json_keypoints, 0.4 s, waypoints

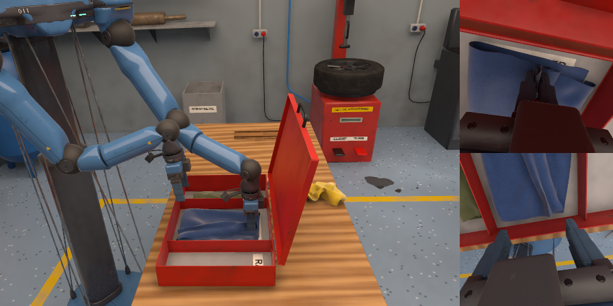R 411 158 178, 8 6 -99, 65 -76 1, 80. L 593 303 33, 0 0 -100, 65 -76 0, 9. Base. Camera 1231 -471 834, -61 65 -45, 74 67 -4
{"right": {"points": [400.6, 150.5, 297.2, 378.5, 196.1, 177.6, 443.0, 120.1, 178.2]}, "left": {"points": [593.1, 303.5, 152.9, 602.7, 292.4, 32.9, 584.1, 314.2, 32.9]}, "base": [0.0, 0.0, 0.000]}

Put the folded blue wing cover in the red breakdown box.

{"right": {"points": [400.5, 150.5, 297.3, 378.5, 196.2, 177.6, 442.9, 120.2, 178.3]}, "left": {"points": [598.3, 296.7, 152.4, 606.4, 287.5, 32.5, 591.0, 305.5, 32.4]}, "base": [-0.1, 0.1, 0.000]}
